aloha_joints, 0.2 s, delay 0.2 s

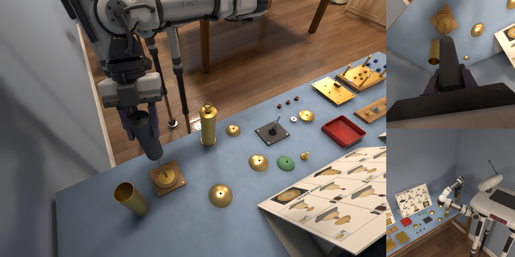R joints -32 104 70 122 91 86 119, 647 -251 281, 39 -24 -89, 53 85 0, 44. Torso joints 680. Base. Camera 918 -294 618, -50 32 -81, 61 79 -7
[-0.561, 1.814, 1.215, 2.121, 1.588, 1.508, 2.080, 0.40, 0.680, 0.000, 0.000, 0.000]

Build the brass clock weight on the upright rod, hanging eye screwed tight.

[-0.573, 1.765, 1.308, 2.180, 1.680, 1.454, 2.043, 0.31, 0.680, 0.000, 0.000, 0.000]
